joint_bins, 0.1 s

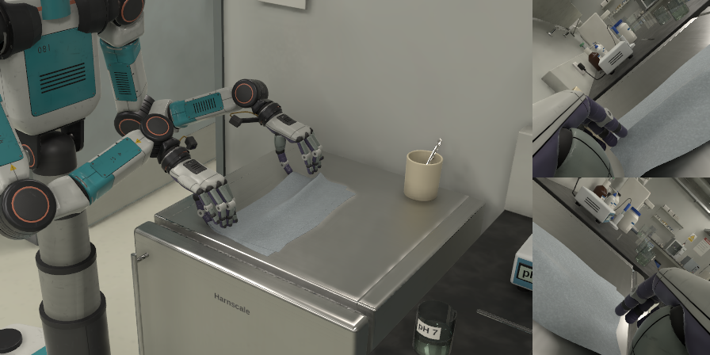R joints 36 12 -82 112 -21 -97 79, 413 93 29, 34 0 -94, 94 0 34, 52, tips 15 14 122, 21 81 123, 4 81 123, -13 82 119, -28 82 106. L joints -13 13 31 121 40 -59 -22, 412 387 31, 34 0 -94, -94 0 -34, 52, tips 15 -14 122, 21 -82 123, 4 -81 123, -12 -81 120, -28 -83 106. Torso joints 460. Camera 1245 -867 758, -53 72 -45, 80 60 1

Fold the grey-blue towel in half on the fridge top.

128 128 128 129 128 127 128 144 128 128 128 128 128 128 128 128 128 128 128 128 128 128 128 127 128 129 129 129 128 128 143 128 128 128 128 129 128 128 128 128 128 128 128 128 128 128 128
